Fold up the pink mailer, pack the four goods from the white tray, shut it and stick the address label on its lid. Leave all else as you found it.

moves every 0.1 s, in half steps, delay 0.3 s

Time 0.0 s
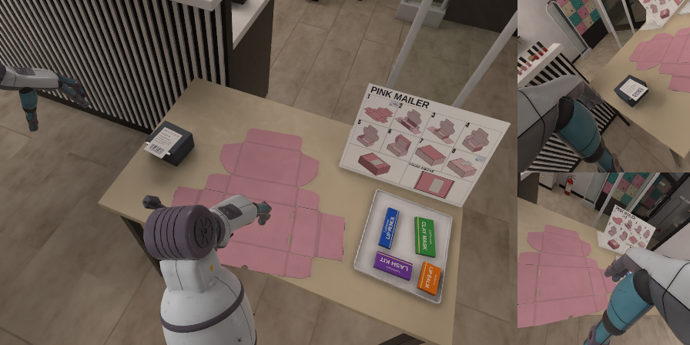C556 R492676327500600500572500569119t521487652i530630654m506630655e494701229 L367676415500600500428500431119t521514652i530370654m506370654e282713389

hold
R500496500 L500496500
R498486499e498488499 L498486499e498486499
R498474499e496476499 L498474499e495472497
R498462499e494464498 L498462499e493460496
R498454499e492458502 L498454499e495454497
R498444499501500498500e492452504 L500444500501500498500e499448497
R500442500e492452504 L500442500e503448499
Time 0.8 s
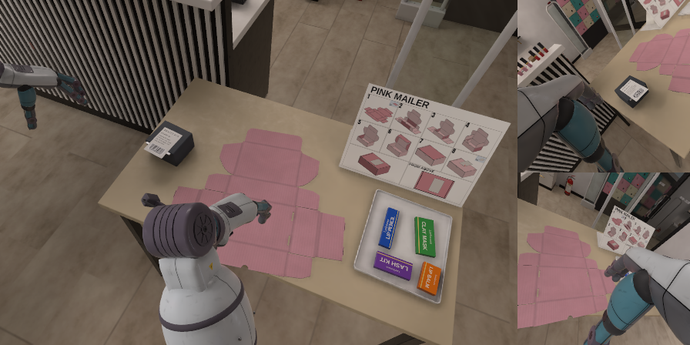C556 R492673327500600500572500569119t521487652i530630654m506630655e493697229 L367672415500600500428500431119t521514652i530370654m506370654e281708388

R500448500e492456504 L500450500e503452499
R500458500e493460503 L500458500e499458497
R500458500e494460501 L500460500e499458497
R500464500e494464498 L500464500e498462496
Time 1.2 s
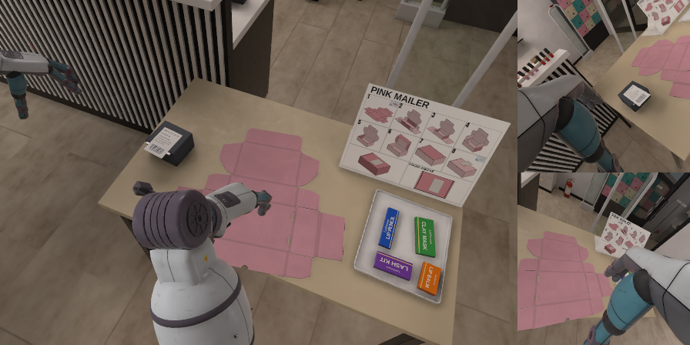C556 R492663327500600501572499569119t521487652i530630654m506630655e492689230 L367663415501600500428501431119t521514652i530370654m506370654e281700388

R500456500e494460501 L500456500e499456497
R500458500e494462501 L500458500e499458497
R500458500e494462501 L498460499e499460497
R500464500e493464500 L500462500e498462496
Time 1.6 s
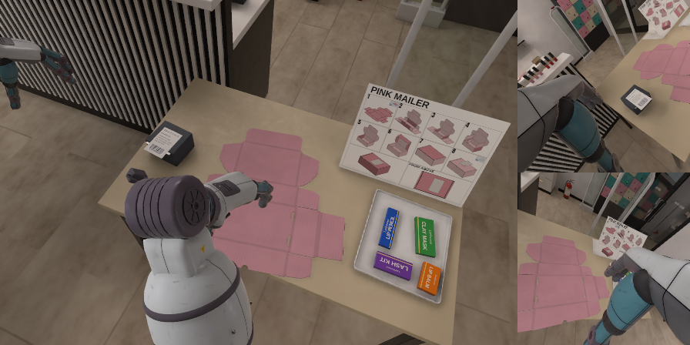C556 R492654327500600500572499569119t521487652i530630654m506630655e491681231 L367654415501600500428501431119t521514652i530370654m506370654e281691388

R500454500e492458502 L500454500e499454497
R500454500e493458500 L500456500e498454496
R500456500e493460500 L498458499e496456495
R500458500e492462502 L500456500e496456495
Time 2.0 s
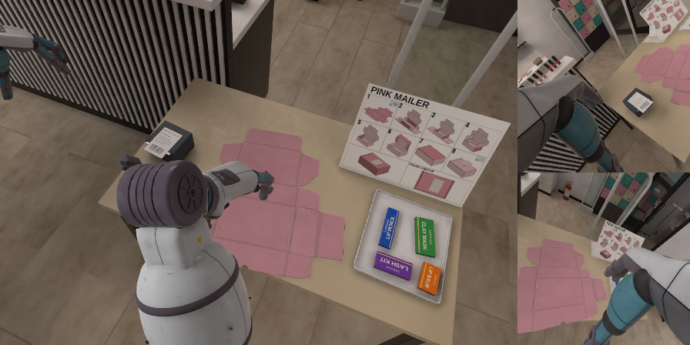C556 R492645327500600500572499569119t521487652i530630654m506630655e489671231 L367644415501600500428501431119t521514652i530370654m506370654e281680387

R500456500e491460503 L500454500e499454494
R500456500e489462502 L500456500e497454493
R500458500e486462503 L500458500e496454492
R500462500e486464500 L502462501e492454490
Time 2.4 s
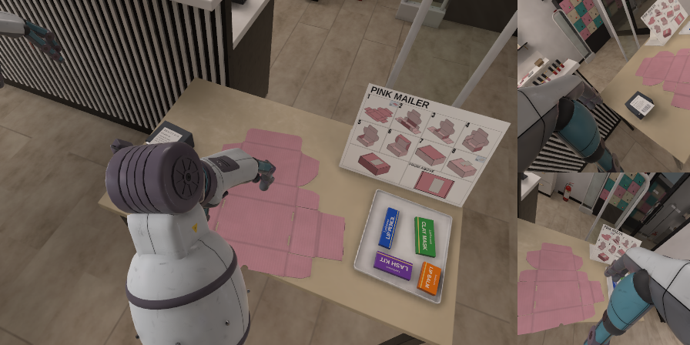C556 R492636327500600501572499569119t521487652i530630654m506630655e488665231 L367636415501600501428501431119t521514652i530370654m506370654e281673386

R502476501e486470496 L502474501e488460489
R503490502e489484498 L502488501e491476492
R503502502499500502500 L503500502499500502500e498492496
R501506503 L503504502
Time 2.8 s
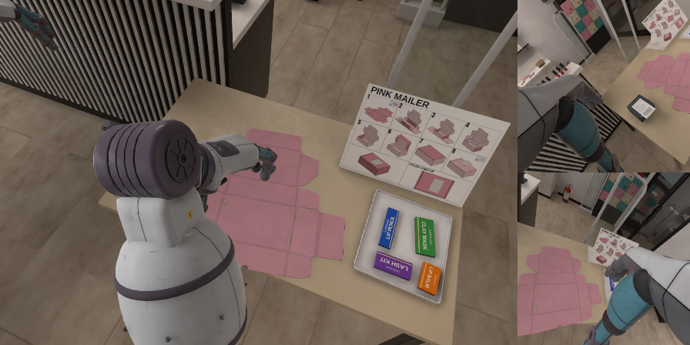C556 R492627327500600501572499569119t521487652i530630654m506630655e485656231 L367627415501600500428501431119t521514652i530370654m506370654e279662384

hold
R500496500
hold
hold
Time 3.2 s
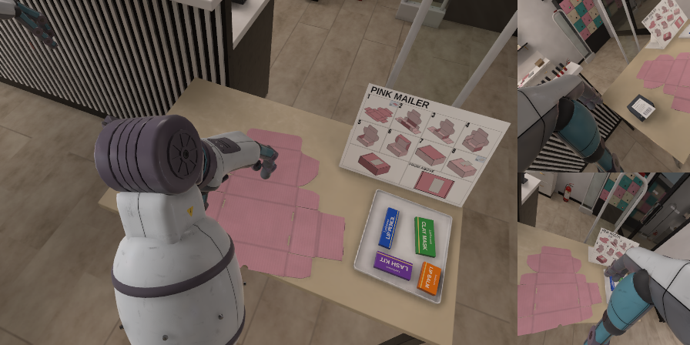C556 R492627327499600500572500569119t521487652i530630654m506630655e484656231 L367627415500600500428500431119t521514652i530370654m506370654e279661383

B500499501
B502496502
B504493505
B506489507
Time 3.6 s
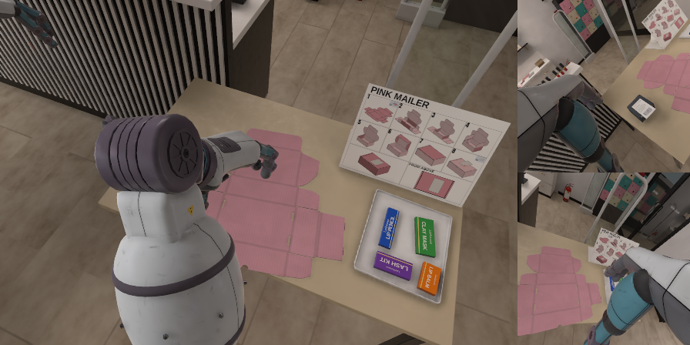C556 R492627327500600500572500569119t521487652i530630654m506630655e484656231 L367627415500600500428500431119t521514652i530370654m506370654e279661383

B508485510
B509481512
B511477515
B513474517
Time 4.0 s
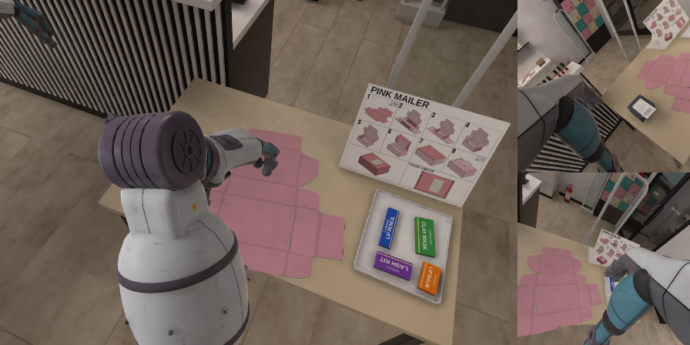C556 R494627329500600500571500570119t521487652i530630654m506630655e488656233 L367627415500600500429500430119t521514652i530370654m506370654e280661381

B515471519
B516469520
B517467522
B518465524
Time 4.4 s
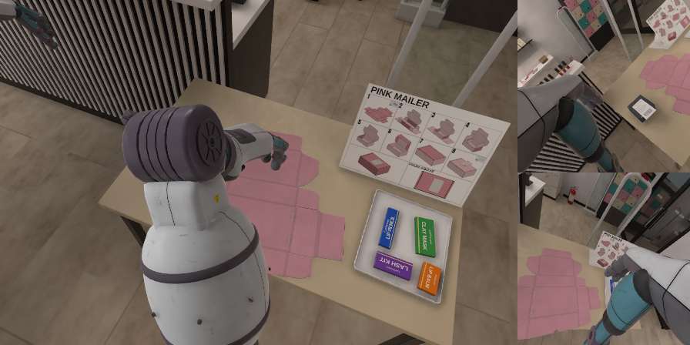C556 R498627332500600500568500573119t521487652i530630654m506630655e495656235 L369627413500600500431500427119t521514652i530370654m506370654e283661377

B520463525
B521461525
B521460526
B521459527
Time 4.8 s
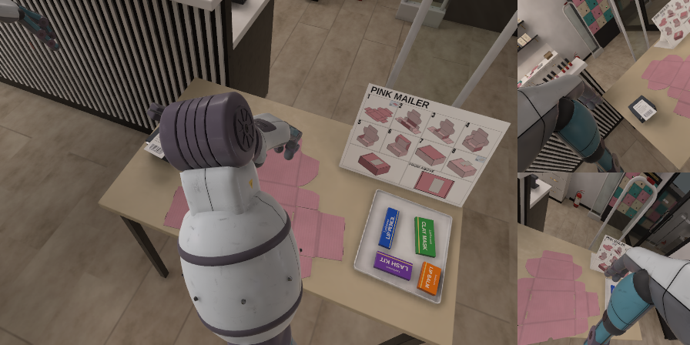C556 R505627337500600500564500577119t521487652i530630654m506630655e508656241 L371627411500600500436500423119t521514652i530370654m506370654e287661369

B521459528
B522459527
B521459527
B521459526
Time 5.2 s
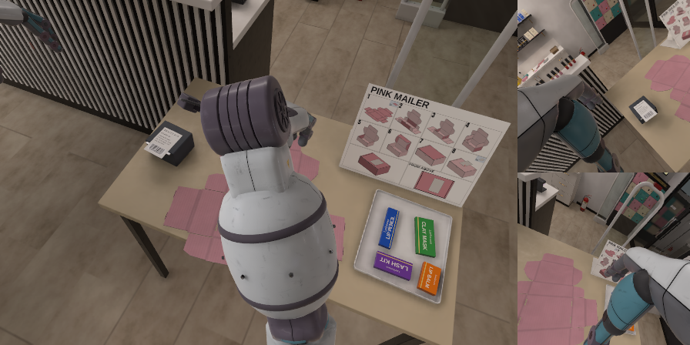C556 R513627345500600500558500581119t521487652i530630654m506630655e523656249 L374627408500600500442500419119t521514652i530370654m506370654e293661361

L502502501 B520461526
B520462525
B519464524
B518466523
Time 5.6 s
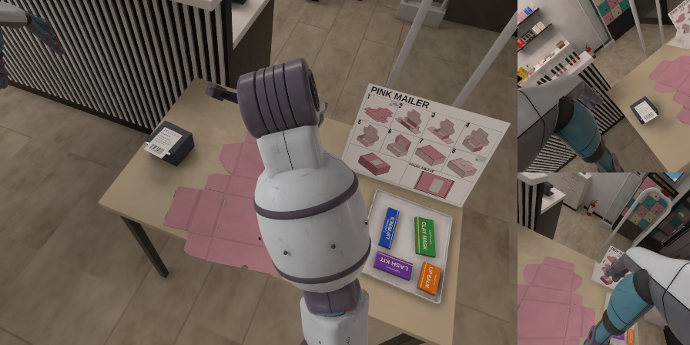C556 R521627353500600500552500586119t521487652i530630654m506630655e538656258 L377627405500600500448500415119t521514652i530370654m506370654e300661352

B516469521
B515471519
B513474517
B511477515
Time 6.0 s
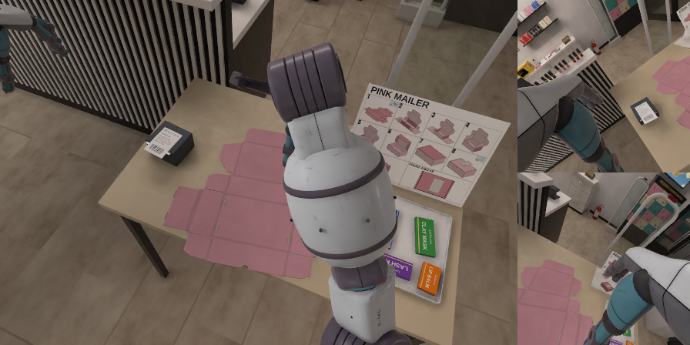C556 R528627362500600500545500589119t521487652i530630654m506630655e553656270 L381627403500600500455500411119t521514652i530370654m506370654e309661343

B510481512
B508484510
B506488508
B504492506
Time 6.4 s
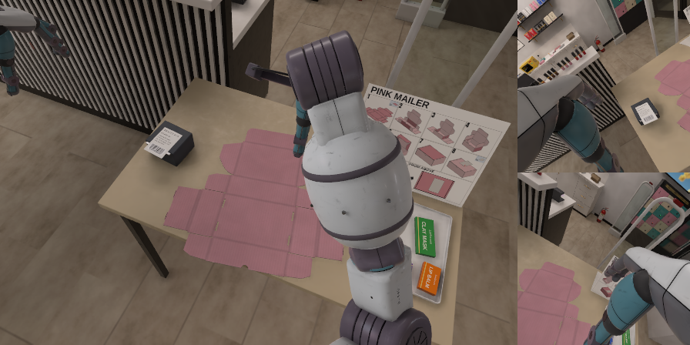C556 R531627367500600500541500591119t521487652i530630654m506630655e559656275 L383627402500600500459500409119t521514652i530370654m506370654e312661340

B502496503
hold
hold
hold
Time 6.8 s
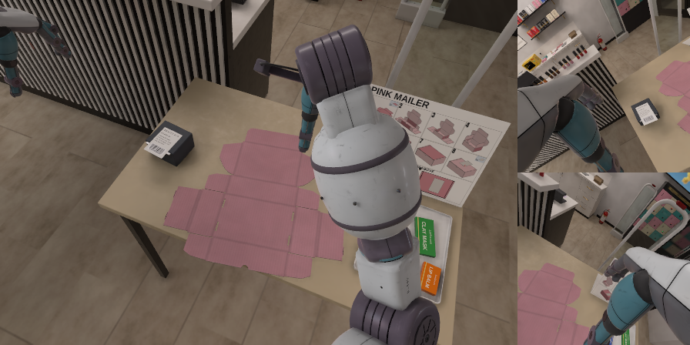C556 R533627370500600500539500592119t521487652i530630654m506630655e564656279 L384627401500600500461500408119t521514652i530370654m506370654e315661337

hold
hold
R505542496500488500500t500502501i500498501m500498500e533510462 L541542489500506500500t500498501i500502501m500502500e470496480
R507584493502474501500t500505501i500495501m500494500e562518421 L580584474501514498500t500495501i500505501m500506500e443486462
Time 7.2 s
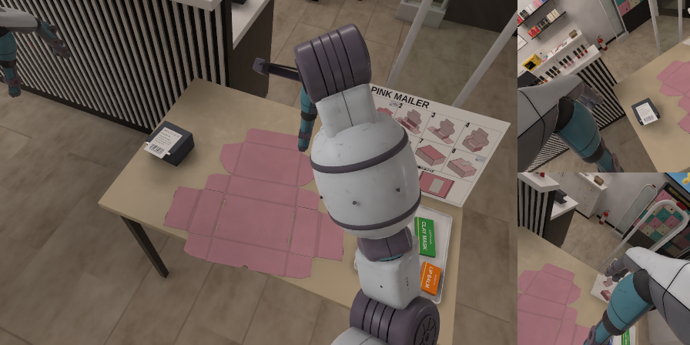C556 R533627370500600500539500592119t521487652i530630654m506630655e564656279 L383627401500600500461500408119t521514652i530370654m506370654e315661337

R513612487501468503500t500508501i500492501m500491500e574524400 L603610465500518500500t500492501i500508501m500509500e451500465
R514608486502468504500t500510501i500491500m500490500e556536412 L607604465499518497500t500490501i500509500m500510500e488524485
R512610489502468504500t500510500i500490500m500490500e536556428 L608610468499518494500t500490500i500510500m500510500
R509612494502466504500t500510500i500490500m500489500 L605614472499518494500t500489500i500510500m500511500
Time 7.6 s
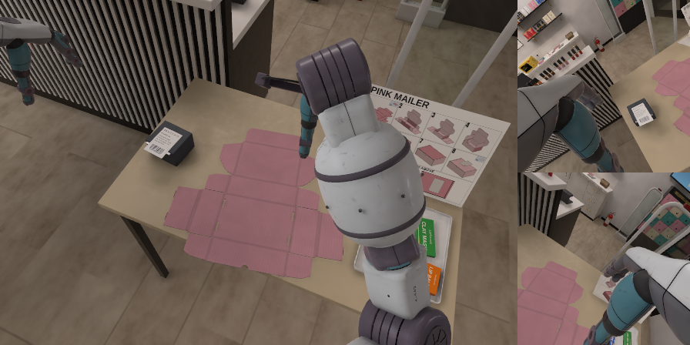C556 R533638369500600500528500596115t521490653i530625655m506626654e573658267 L393637399500600500456500410115t522510653i530375655m506374654e308660332

R509608494501466503500t500510500i500490500m500489500 L601614471499518497500t500490500i500510500m500511500
R510608492501468503500t500511500i500490500m500489500e505574448 L602612469499518497500t500489500i500510500m500511500
R512608489502468504500t500511500i500489500m500489500e500574450 L603610468499518497500t500489500i500511500m500511500
R511610488502468504500t500502500i500499500m500499500 L603610468499516497500t500497500i500502500m500501500e554576502
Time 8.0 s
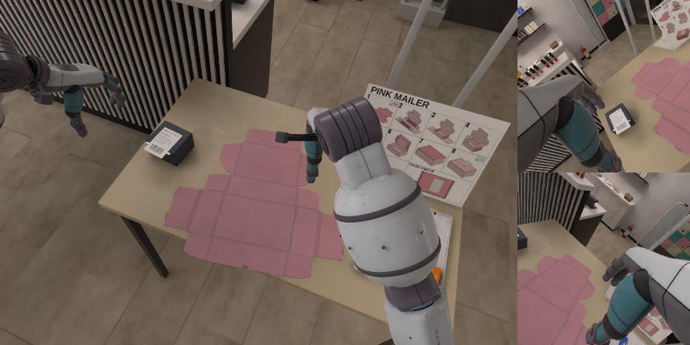C556 R536657367499600501509499600092t522502653i530614655m506615654e578667257 L412656393501600500446501416092t522498653i530386655m506386654e311667333

R512608489501468503500t500514499i500491499m500495499 L603608468501516496500t500485499i500509499m500505499e558578500
R509612489501468503500t499500500i500498500m500498500 L602610469499518497500t499500500i500502500m500502500
R508610491501468503500t500502500i500497500m500496500 L601608471501518498500t500499500i500503500m500504500
R508608491502468501500t500498500 L602608469501518498500t500503500
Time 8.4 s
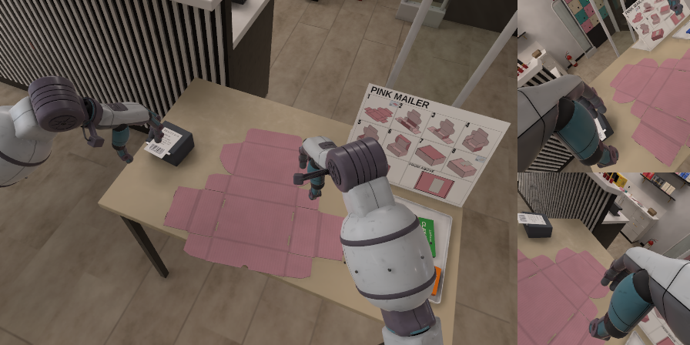C556 R538681365498600501483498599070t522513653i530603655m506604654e579683244 L435681386502600500435501424069t522487653i530397655m506397654e323685334

R511608491502468501500 L601608467502516497500
R510602492502472501500 L595602469502516497500
R506564494501482503500 L561566481
R501526498 L524526492501504498500
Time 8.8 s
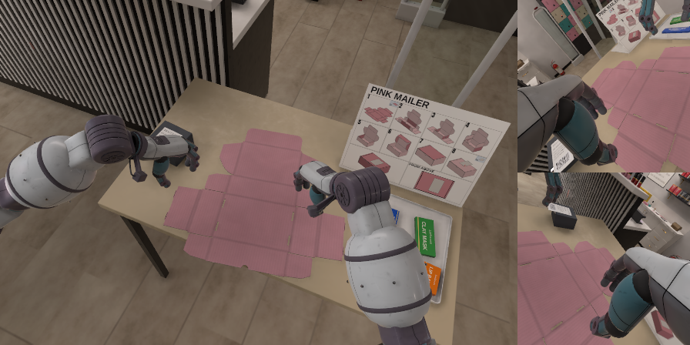C556 R539701363497600501464498593063t521516653i530599655m506600654e578690238 L454700381503600499427502431062t521483653i530401655m506400654e333694334

hold
hold
hold
hold
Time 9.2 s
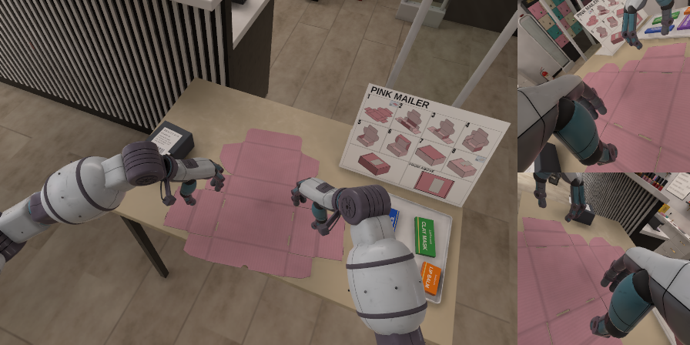C556 R541715362495600501451497587062t521517653i530599655m506600654e577695235 L467714376504600500422503437062t521483653i530401655m506401654e341703333

hold
R502500501 L501500503
hold
hold
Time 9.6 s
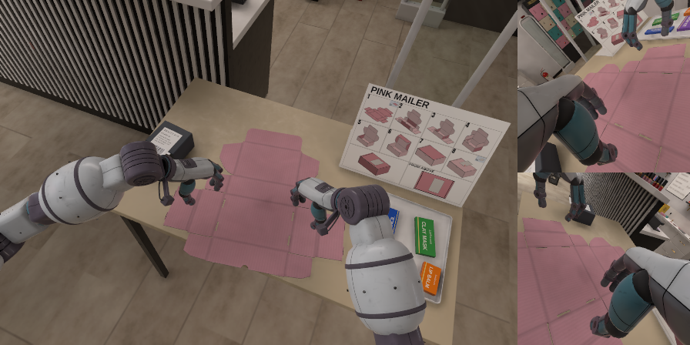C556 R541715362495600501451497587062t521517653i530599655m506600654e577695235 L467714376505600500423504437062t521483653i530401655m506401654e341703332

hold
hold
Re493510503
Re478532507
Re464550514
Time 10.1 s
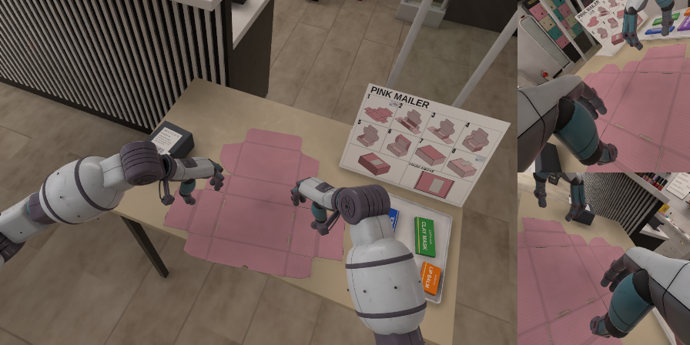C556 R541715362495600501451497587062t521517653i530599655m506600654e577695235 L467714377505600500423504437062t521483653i530401655m506401654e341703333

Re456558519
Re452556521
Re448554523
Re445550526 L500500500
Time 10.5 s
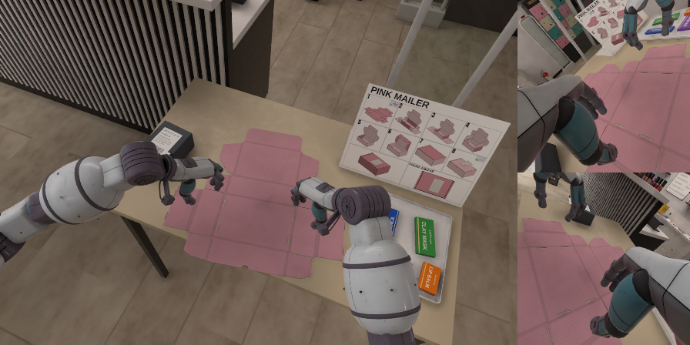C556 R541715362495600501451496587062t521517653i530599655m506600654e571704237 L467714377505600500423504437062t521483653i530401655m506401654e341703333

Re454540522
hold
hold
hold
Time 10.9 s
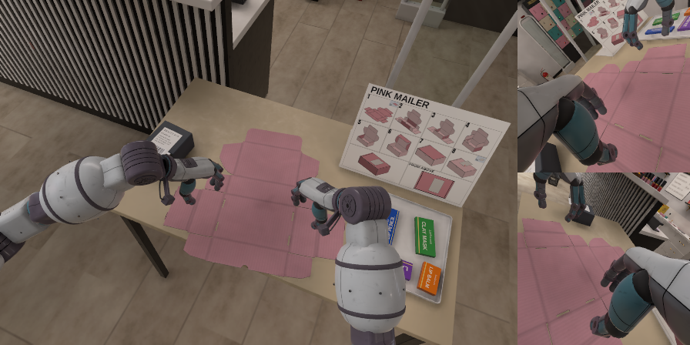C556 R541715362494600501451496587062t521517653i530599655m506600654e563712240 L467714377505600500423504437062t521483653i530401655m506401654e341703333

hold
hold
R501538498 L501538498
R501576498 L502578497
R502602497 L503604495497502501500
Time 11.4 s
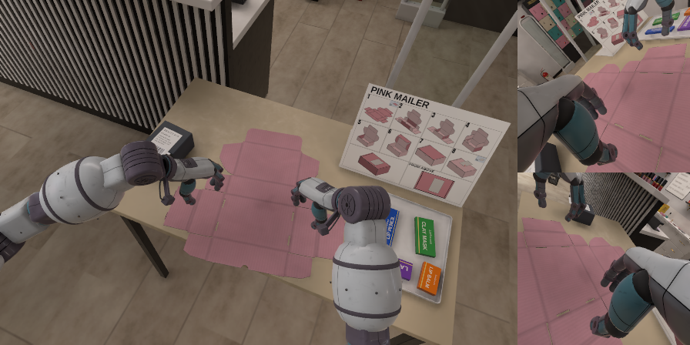C556 R541715362495600501451497587062t521517653i530599655m506600654e560714242 L467714377505600500423504437062t521483653i530401655m506401654e341703332

R502592497501500498500 L505596496
R502578497 L502580497
R499562497 L501566496
R500542500 L501544498e493510488
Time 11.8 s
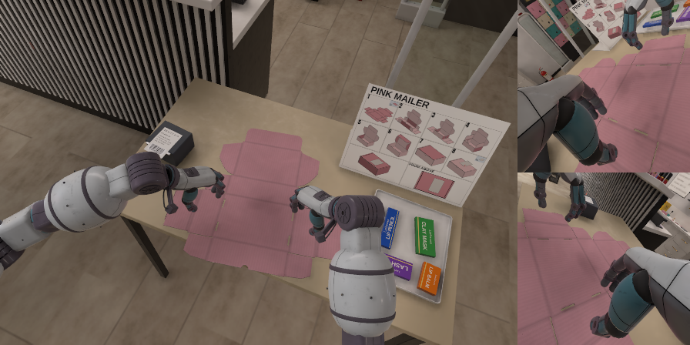C556 R541729362495600500451497587062t521517653i530599655m506600654e557720237 L467729376504600499422503437062t521483653i530401655m506401654e339709327

R498534499 L501536498
R500524500 L501524503
R499518497 L502522501
R499518490500506500500 L503522507500506500500
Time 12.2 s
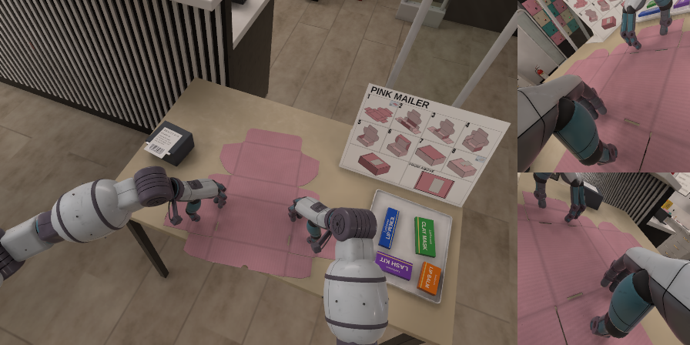C556 R541740361496600501451497587062t521517653i530599655m506600654e556723234 L468741375505600499422503438062t521483653i530401655m506401654e339712324

R501518481502512501500 L507522514501512498500
R499518468502520501500t503497501 L513520523502520497500
R498518460501526503500t505494501 L518520527502526497500t497497501
R497518462501526503500t505492502e488530446 L517520528502524497500t496496500
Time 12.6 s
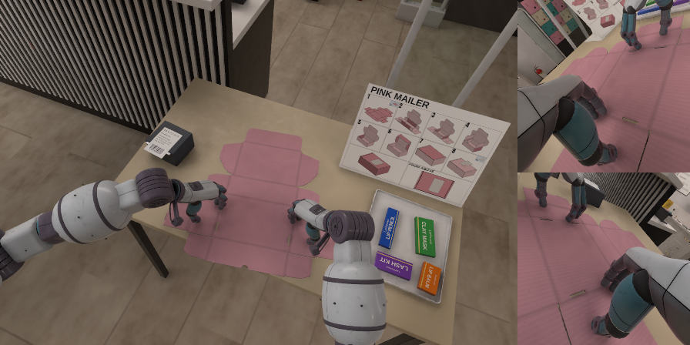C556 R541742360497600501453498588058t518521652i530599655m506600654e555724232 L468742376504600498420502440063t523484653i530401655m506401654e340711326

R497516472502520501500t506490502 L515520524502520497500t497491500i500503500m500501501
R497516486502510501500t505490501 L508520517t498486499i500506499m500502500
Rt505489501 Lt498479499i500510499m500504500
Rt504489501 Lt498479498
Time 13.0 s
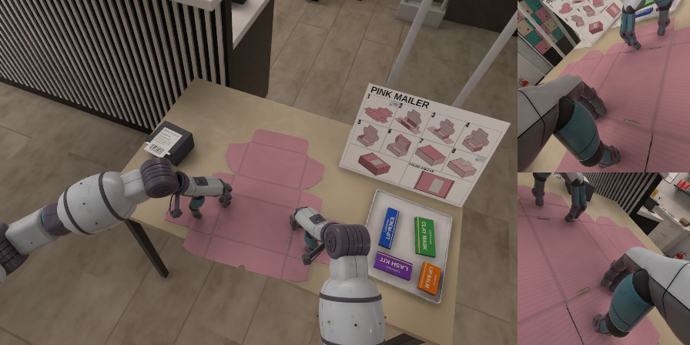C556 R541742354497600501466498594057t520522652i530599655m506600654e555727225 L471742379503600497413501451068t524490653i530401655m506402654e342709328

Rt504489501 Lt498482499i500502500m500502500
Rt504488501 Lt498488499i500497500m500499500
Rt504490500 Lt499494500i500495501
R501508498 L504510505t498496500i500495501m500497501
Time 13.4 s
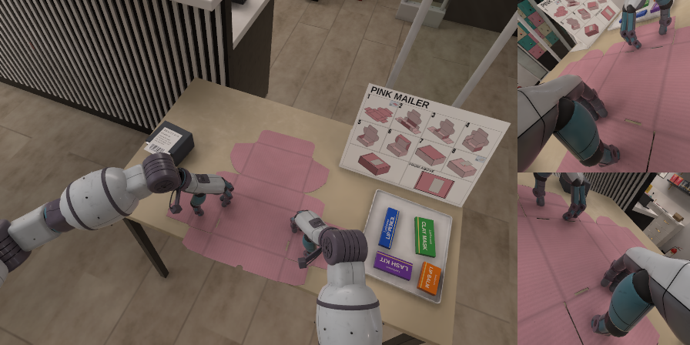C556 R540741352497600501470498595059t521520653i530599655m506600654e554728223 L471742381503600497411501455057t524485653i530410654m506405654e343708329

R501496498 L504496505t498497500i500496500
R502468501 L503470502t498499500i500497500
R500436500t499499500 L500440500m500498500
R498440499t497506500 L498442499t500503500i500498500
